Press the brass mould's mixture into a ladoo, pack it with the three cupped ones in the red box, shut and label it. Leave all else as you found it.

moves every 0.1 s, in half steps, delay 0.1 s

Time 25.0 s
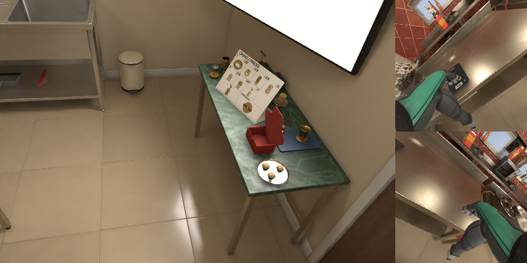C543 R331726148500600500401500486096t515488623i521606624m504606625r487607622l472604602e388740199 L362709048500600500599500514096t515512623i521394624m504394625r487393622l472396602e438726039

hold
B500499499
B501496495
B502491490
R499500504 L499498504 B503486484
B503481479
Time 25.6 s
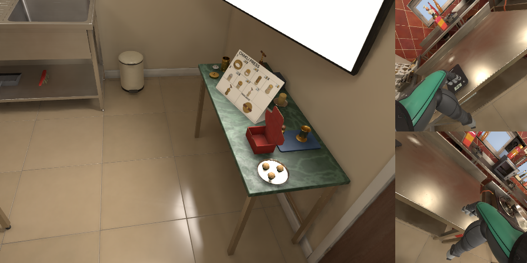C543 R330726152500600501401500488096t515488623i521606624m504606625r487607622l472604602e388740204 L360709052500600500599500512096t515512623i521394624m504394625r487393622l472396602e434726043

B504476474
B505472469
B506468464
B506463459
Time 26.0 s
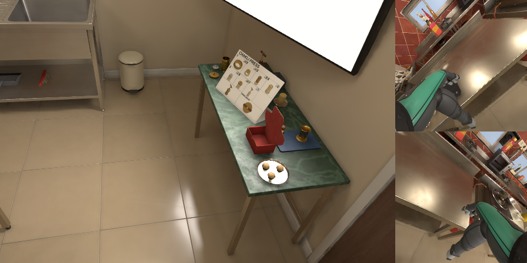C543 R327726173500600500400500496096t515488623i521606624m504606625r487607622l472604602e389740221 L348709071500600500600500504096t515512623i521394624m504394625r487393622l472396602e420726057

B506459454
B507455450
B508451446
B508447441
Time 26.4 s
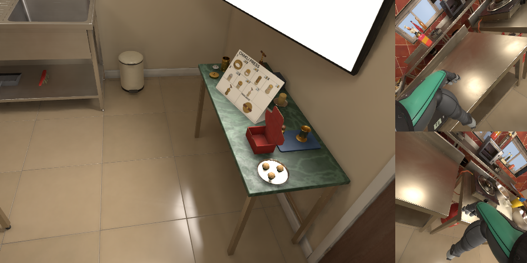C543 R325726204500600500400500507096t515488623i521606624m504606625r487607622l472604602e392740241 L334709099500600500600500493096t515512623i521394624m504394625r487393622l472396602e407726074

B508444437
B508440434
B509437431
B509435428
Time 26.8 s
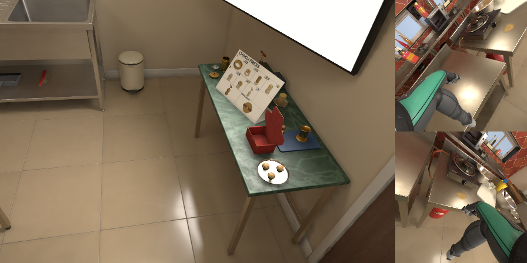C543 R329726250500600500403500525096t515488623i521606624m504606625r487607622l472604602e402740275 L320709145500600500597500475096t515512623i521394624m504394625r487393622l472396602e387726108

B509433425
B509430422
B509428420
B509426418
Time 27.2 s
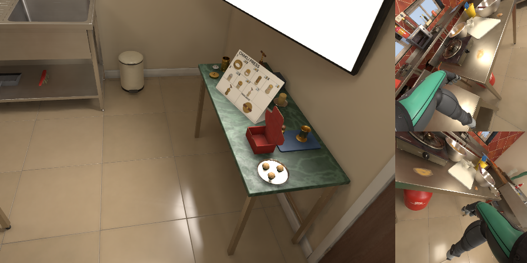C543 R349726310500600500412500548096t515488623i521606624m504606625r487607622l472604602e429740321 L314709211500600500588500452096t515512623i521394624m504394625r487393622l472396602e369726166

B510424416
B510423415
B509423415
B509423414
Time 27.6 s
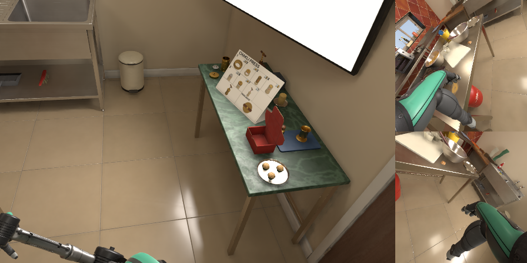C543 R377726358500600500425500566096t515488623i521606624m504606625r487607622l472604602e454740348 L323709269500600500575500434096t515512623i521394624m504394625r487393622l472396602e366726206

B510422413
B510422414
B510423415
B509423415
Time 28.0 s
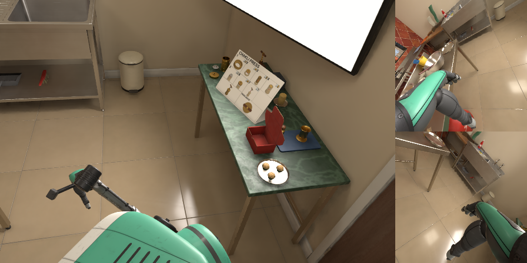C543 R429726410500600500446500584096t515488623i521606624m504606625r487607622l472604602e505740381 L352709339500600500554500416096t515512623i521394624m504394625r487393622l472396602e378726273

B509424415
B509426417
B509428419
B509429422
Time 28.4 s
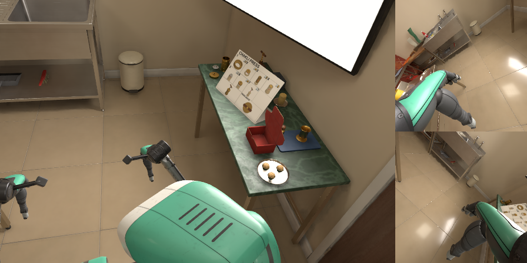C543 R485726441500600500468500595096t515488623i521606624m504606625r487607622l472604602e551740394 L392709391500600500532500405096t515512623i521394624m504394625r487393622l472396602e401726320

B510431424
B509433426
B509436429
B509439433
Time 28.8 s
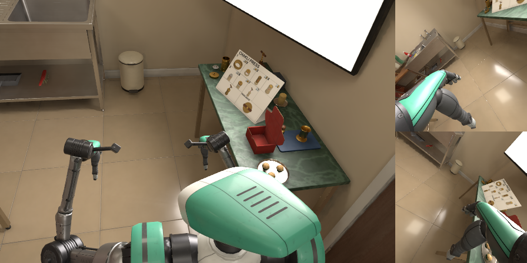C543 R540726457500600500489500599096t515488623i521606624m504606625r487607622l472604602e593740397 L439709428500600499511500401096t515512623i521394624m504394625r487393622l472396602e431726356

B508443436
B507446440
B508450444
B508453448
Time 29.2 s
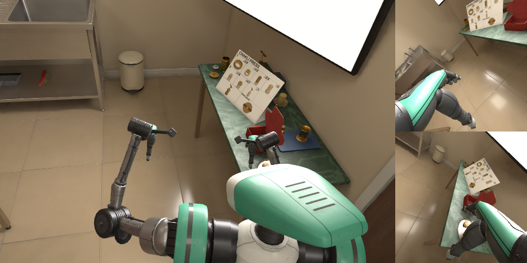C543 R582726460500600500506500600096t515488623i521606624m504606625r487607622l472604602e620740394 L477709449500600500494500400096t515512623i521394624m504394625r487393622l472396602e454726376

B507457452
B506461457
B506466461
B505470466
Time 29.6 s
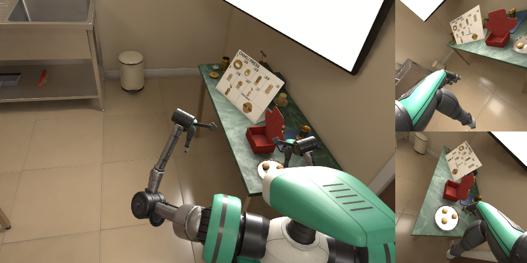C543 R618726458500600500520500598096t515488623i521606624m504606625r487607622l472604602e647740387 L514709461500600500480500402096t515512623i521394624m504394625r487393622l472396602e480726393

B504475472
B504479477
B503484482
B502488487
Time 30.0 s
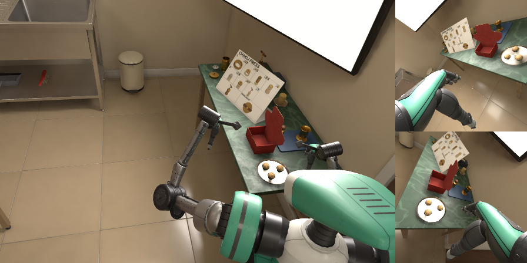C543 R642726453500600500529500596096t515488623i521606624m504606625r487607622l472604602e665740380 L538709466500600500471500404096t515512623i521394624m504394625r487393622l472396602e499726402

B501493493
L496500499
hold
hold
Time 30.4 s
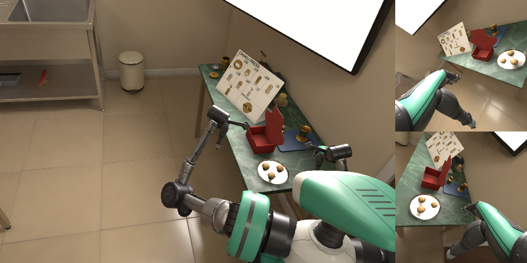C543 R647726452500600500530500595096t515488623i521606624m504606625r487607622l472604602e667740379 L543709467500600500470500405096t515512623i521394624m504394625r487393622l472396602e502726403

hold
hold
hold
hold
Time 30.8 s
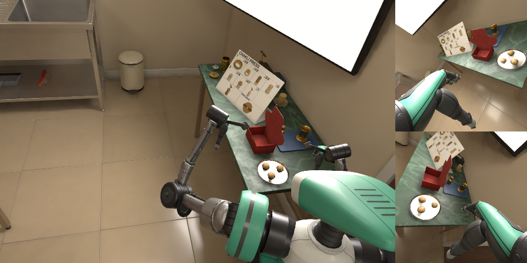C543 R646726452500600500530500595096t515488623i521606624m504606625r487607622l472604602e667740379 L543709467500600500470500405096t515512623i521394624m504394625r487393622l472396602e502726403

Li501500500r500516501l500505502
Li502500500m501500500r500543492l502529507
Li502500500m502500500r502561465l506557491
Lr503546448l507557463
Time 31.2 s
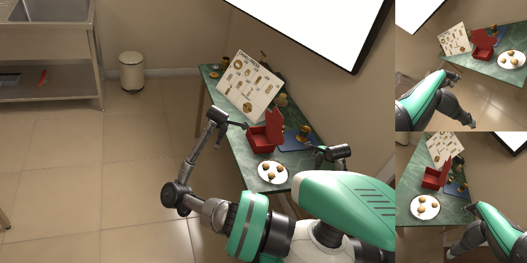C543 R646726452500600500530500595096t515488623i521606624m504606625r487607622l472604602e667740379 L542709467500600500470500405096t515512623i522395624m504394625r487414622l472406607e502726403

Ll504531455
Ll500507469
Ll500500490
Lr500500496l501500495
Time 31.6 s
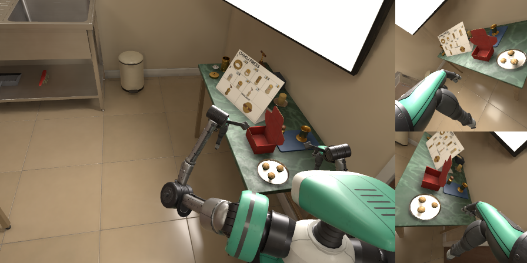C543 R646726452500600500530500595096t515488623i521606624m504606625r487607622l472604602e667740379 L543709467500600500470500405096t515512623i523394624m506394625r490460570l478461564e502726403

Ll501499497
Ri501500500m501500500r500484501l500495502 Lr500500498l501500498
Ri502500500r500456492l502471507 Lr500500499l500499500
Ri502500500m502500500r502439465l506443491
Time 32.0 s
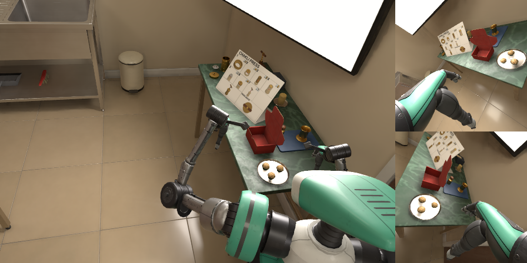C543 R646726452500600500530500595096t515488623i522605624m504606625r487596623l472600604e667740379 L543709467500600500470500405096t515512623i523394624m506394625r490460567l479461560e502726403

Rr503454448l507443463
Rl504469455
Rl500493469 Ll500501500
Rl500500490
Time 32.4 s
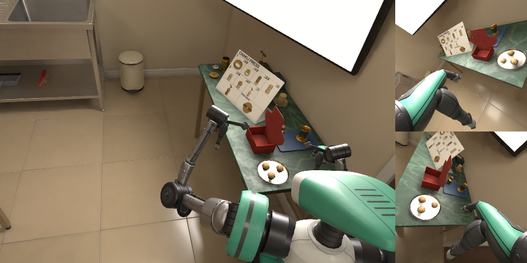C543 R646726452500600500530500595096t515488623i523606624m506606625r490540571l478538567e667740379 L543709467500600500470500405096t515512623i523394624m506394625r490460566l479460560e502726403

R502500501t500501500i500495501m500498500r500501496l501500495 L502500501t500498500i500505501m500502500
R512516513510506513500t500507501i500490501m500493500r500501496l501501497e517514483 L512510518500498500500t500493501i500510501m500507500e492488499
R526538532521516528500t500511501i501493501m500488500e537528461 L530524540500494500500t500488501i501514501m500512500e481474499
R535548537531524540500t500508501i501495500m500489500e551538441 L542538557501490498500t500486501i501512500m500512500e486470507
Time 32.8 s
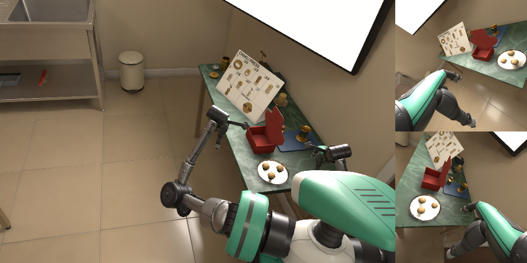C543 R647728454495600505533497594092t515492624i523597626m506601625r490540567l479539560e670743375 L544711470500600500471500404092t515507624i523403626m506399625r490460566l479461560e500723403

R534544535537528549500t500506500i500496500m500495500e556538430 L549546567501486496500t500488500i500511500m500512500e512488520
R528540528540528552500t500504501i500498500e544540421 L551550572503482497500t500489500i500511500m500512500
R525536525540528552500t500514501i499494501m500494500r500500498l500500499e513546417 L552552574503480497500t500489500i500505500m500512500
R523534522540530552500t500502500i500499500m500499500r499500500l500500501e494546418 L554552575503476497500t500494500i500505500m500505500
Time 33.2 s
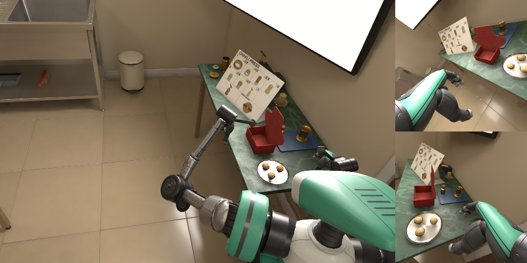C543 R652736462469591529551490586079t515500624i524594626m506594625r490540566l479539559e678749364 L553719482501600500479500402064t515493624i524416626m506413625r490460566l479461560e503722407

R522530521540532550500t500508500i500496500m500496500r500500499l500500499e486542421 L556552576503472499500t500496500i500503500m500505500
R520528521541532548500t500494499i500502499m500502500r500500501l500500501e479536427 L558550572502472501500t500499500i500501500m500501500
R520528521541530548500e473530438 L554550564499474502500t501489499i499506499m500507499r500499498l500499498
R519528523541528544500i500502500e470524451 L549546556501476503500t500498500i500501500m500501500r500499500l501500500
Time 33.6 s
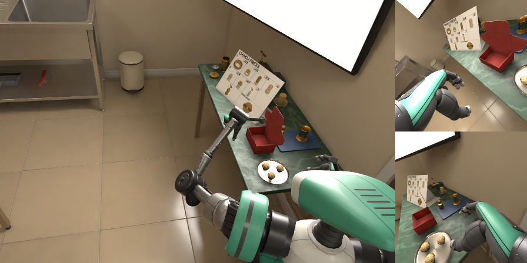C543 R656742468451563560571490569068t515507625i524590626m506590625r490540565l479539559e676757348 L564730497502600500498500400051t515486624i524421626m506420625r490460566l479461560e516725415

R518526524537524538500e468518468 L545544550501480503500
R514524525532522532500e468512483 L541538544501486503500r500500501l500500501
R514524525528518528500e466508493 L536530540502490501500
R507518516518510520500e473504498 L525518525502494501500t500501500
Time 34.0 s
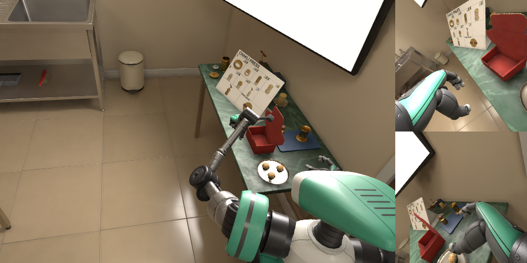C543 R661746474450527583585498552076t515502624i523592626m506592625r490540566l478539560e669761341 L574740509500600499512499401047t515484624i524422626m506422625r490460566l479461560e531724422

R504506506e487502501 L512508509
Re496500500
hold
hold
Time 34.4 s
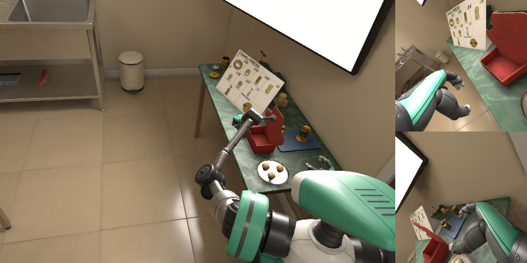C543 R661748476451519585587500550076t515501624i523592626m506592625r490540566l478539560e667761341 L576741511499600500514500401048t515484624i524422626m506422625r490460566l478461560e533724422

hold
R500504500e487506501 L502504501e506508500
R500520500e454524501 L502520501e515532500
R500540500e428544504 L502540501498500499500e523560501
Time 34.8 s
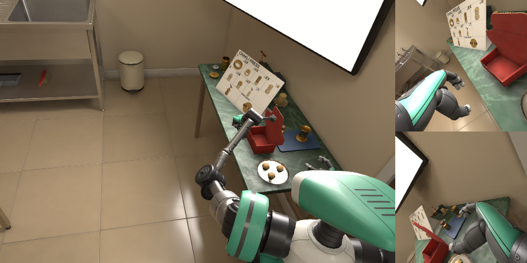C543 R661749476451519585587500550076t515501624i523592626m506592625r490540566l478539560e663763341 L576743511500600500514500401048t515484624i524422626m506422625r490460566l478461560e534727422

R499554502498502499500e422554506 L502554501e523576501
R499552502e430552509 L499552502e523578503
R500542500e438546510 L500542500e520572504
R501524498502500501500e444542512 L501526498e520564508
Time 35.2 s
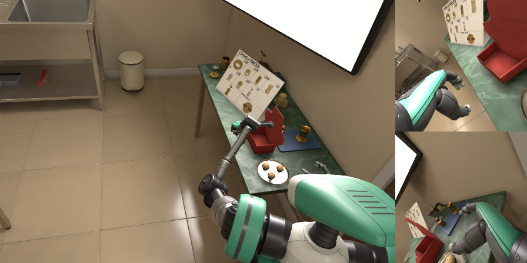C543 R661760476452520585587500549076t515501624i523592626m506592625r490540566l478539560e652771341 L576753511500600499514499401048t515484624i524422626m506422625r490460566l478461560e537739422

R501506498e452522513 L499504497502500501500e521540506
R500494500e471504508 L499494497e514516501
Re488494502
hold
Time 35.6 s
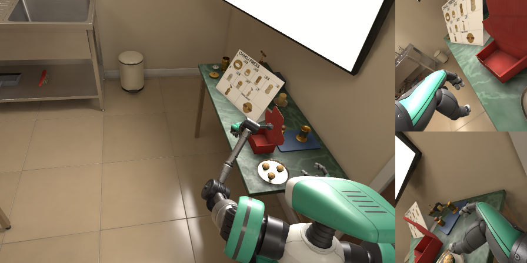C543 R661761476452520585587500549076t515501624i523592626m506592625r490540566l478539560e642776344 L576754511500600500514500401048t515484624i524422626m506422625r490460566l478461560e541748423

hold
L501502503
R500502500e512502496
Re528506494
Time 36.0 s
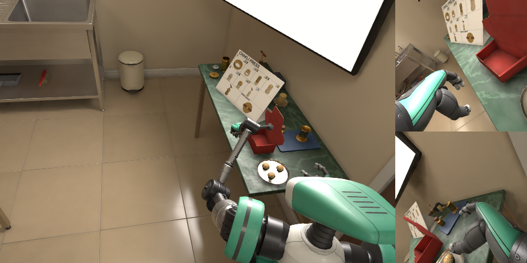C543 R661761476452520585587500549076t515501624i523592626m506592625r490540566l478539560e643776344 L576755511500600500514500401048t515484624i524422626m506422625r490460566l478461560e541748423

Re533506494
hold
hold
hold
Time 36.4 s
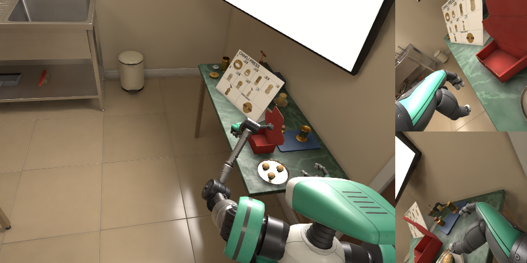C543 R661761476452520585587500549076t515501624i523592626m506592625r490540566l478539560e647777343 L576755511500600500514500401048t515484624i524422626m506422625r490460566l478461560e541748423

B501500500
B505500499
B510500499
B516500499
R501504503500500500500 B521499499
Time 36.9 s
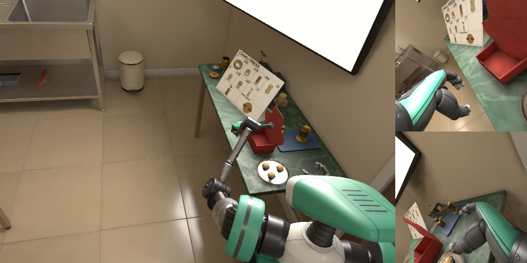C543 R663761479452520586587500549076t515501624i523592626m506592625r490540566l478539560e648777346 L578754515500600500514500401048t515484624i524422626m506422625r490460566l478461560e543748427

B527499498
B531499497
B534500497
R499500502 B537500497
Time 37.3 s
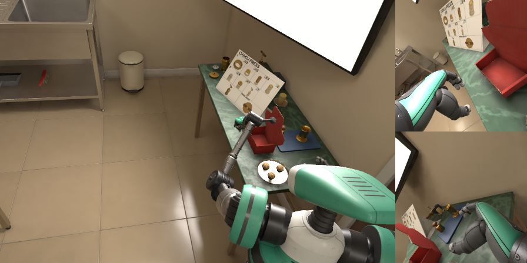C543 R668761490453519586588500548076t515501624i523592626m506592625r490540566l478539560e652777358 L583755527500600500513500401048t515484624i524422626m506422625r490460566l478461560e548748439

B539499497
B540499497
B540499497
B540499497
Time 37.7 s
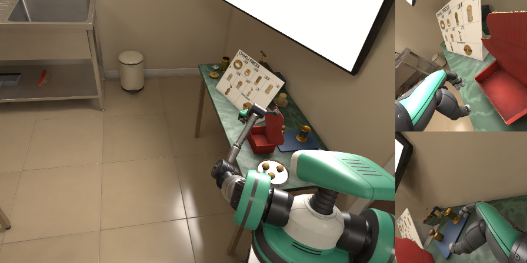C543 R675761505453519586588500547076t515501624i523592626m506592625r490540566l478539560e658777373 L590755542500600500512500401048t515484624i524422626m506422625r490460566l478461560e554748455

B538499497
B535500497
B532500498
B528499498
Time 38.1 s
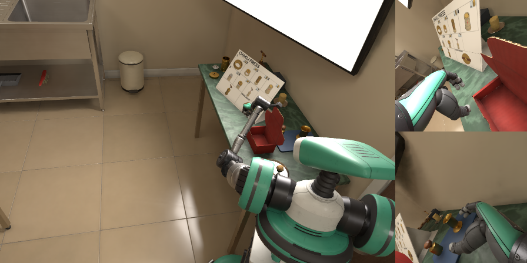C543 R680761518454520587588500547076t515501624i523592626m506592625r490540566l478539560e662777383 L596755555500600500512500401048t515484624i524422626m506422625r490460566l478461560e558748466

L499498497 B523499498
B517500498
B512500499
hold
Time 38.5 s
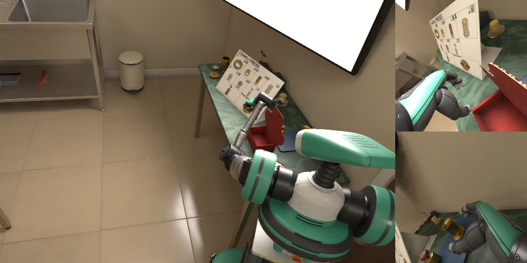C543 R684761526454520587589500546076t515501624i523592626m506592625r490540566l478539560e666777393 L600755564500600500511500401048t515484624i524422626m506422625r490460566l478461560e563748477

hold
hold
hold
hold
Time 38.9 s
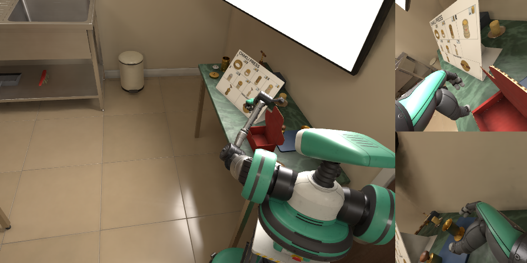C543 R684761526454519587589500546076t515501624i523592626m506592625r490540566l478539560e666777394 L600755564500600500511500401048t515484624i524422626m506422625r490460566l478461560e563748477

R502504505 L515476523500498500500
R503506508e516502502 L530450544499496502500
R505508509e523502503 L551430557499492504500
R505510509e523502503 L568430557496488505500
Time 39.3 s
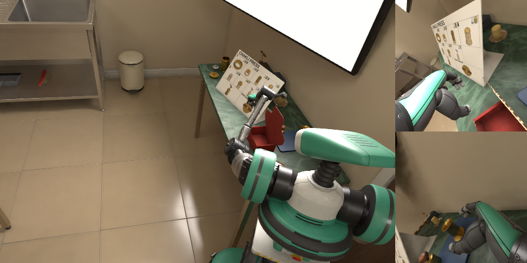C543 R685762527455520587589500546076t515501624i523592626m506592625r490540566l478539560e667777394 L604748570499600499513499401048t515484624i524422626m506422625r490460566l478461560e567742481

R502510512e519500505 L587436545495486507500
R503514514499498502500 L602454525497484507500
R505516519e525498514 L611480497500482506500
R506516524e528496515 L610506472502480505500
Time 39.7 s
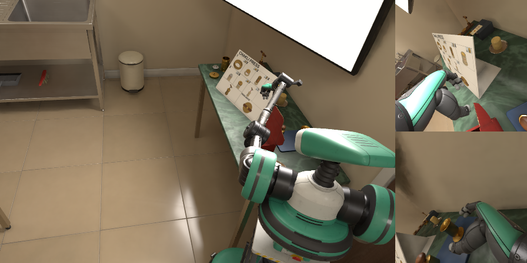C543 R686765531454519586588501547076t515501624i523592626m506592625r490540566l478539560e673777396 L625737577495600494525496403048t515484624i524422626m506422625r490460566l478461560e591716487

R503516525e528496517 L598530453504480501500
R501516524e523496518 L579546441505482498500e526540482
R499518523e514496519 L555556436505484493500e501568486
R497514525501502498500e505494519 L535554439505486493500e491572486
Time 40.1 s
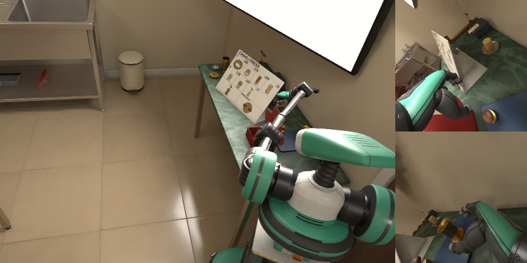C543 R686769536453519586588501547076t515501624i523592626m506592625r490540566l478539560e678776400 L643746566496600497538499407048t515484624i524422626m506422625r490460566l478461560e599722483

R497512523 L518552443505486493500
R499510519 L509546450504486495500
R499506513500502500500 L502528468
hold
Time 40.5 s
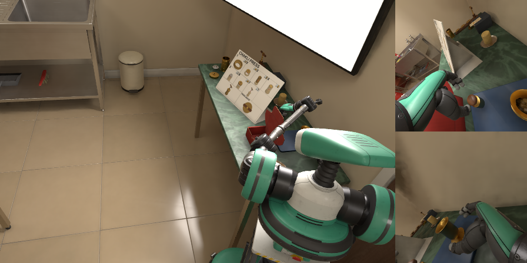C543 R686771540454519587589500546076t515501624i523592626m506592625r490540566l478539560e677775403 L646754557500600500546500411048t515484624i524422626m506422625r490460566l478461560e597733481

hold
hold
L501520498
L500540500
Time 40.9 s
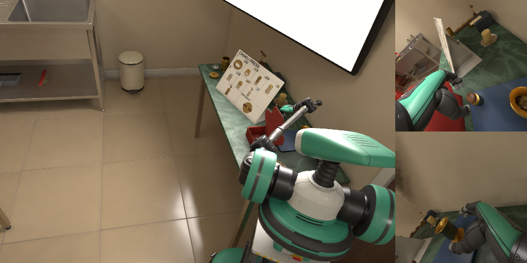C543 R686771540455519587589500546076t515501624i523592626m506592625r490540566l478539560e676775404 L646756556500600500546500411048t515484624i524422626m506422625r490460566l478461560e596735480

L500550500
L502548501500498500500
L502550501
L502548501t500497500i500503500m500503500
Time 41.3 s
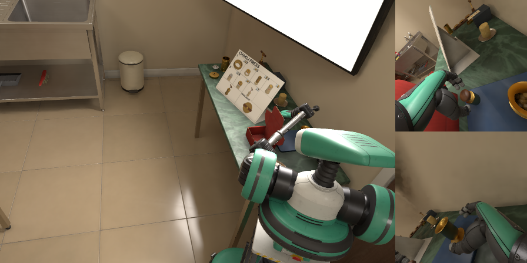C543 R686771540455519587589500546076t515501624i523592626m506592625r490540566l478539560e676775404 L646767556500600500547500411048t515484624i524422626m506422625r490460566l478461560e596738478

L501530498t500491500i500509500m500508500
Lt500488500i500512500m500512500
L500500500t500489500i500513500m500512500
Lt500489500i500512500m500512500
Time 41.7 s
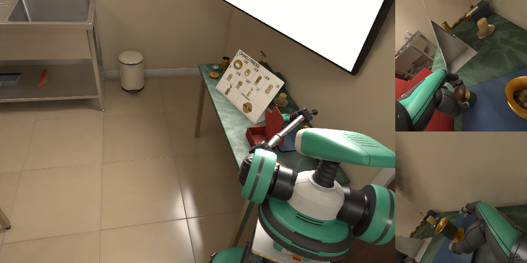C543 R686771540455519587589500546076t515501624i523592626m506592625r490540566l478539560e676775404 L646771556500600500547500411028t515475624i524432626m506431625r490460566l478461560e596740477

Lt500500499i500502499m500501499
Lt501492498i499505498m500504498r500500499l500500499
Lt501491497m500505497r500500497l501500497
L500494500t501490498i499505499m500506498
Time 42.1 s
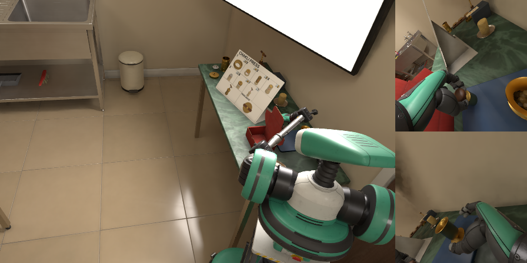C543 R686771540455519587589500546076t515501624i523592626m506592625r490540566l478539560e676775404 L646770556500600500547500411019t515470624i524438625m506435625r490460565l479461559e596740477

L498458499t501490498i499505499r500500497l501500497
L499418502t501490497i499506498m500507497r500500497
L506394502t501488497l500499498
L516398498500504500500
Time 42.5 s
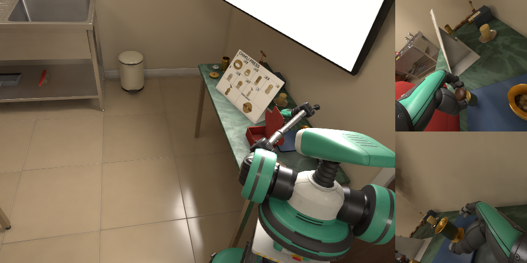C543 R686771540455519587589500546076t515501624i523592626m506592625r490540566l478539560e676775404 L646757557500600500547500412019t515470624i524438625m506435625r491460561l479460555e598734479

L534426496500526500500t501486496i499507498m500509497r499499498l500499498
L552460495500550500500
L565486493500564500500t501484495i498508497m500510496r500499498l500499498e496494505
L574498493500566500500t502484495i498510497m500506498r500499498e493486508
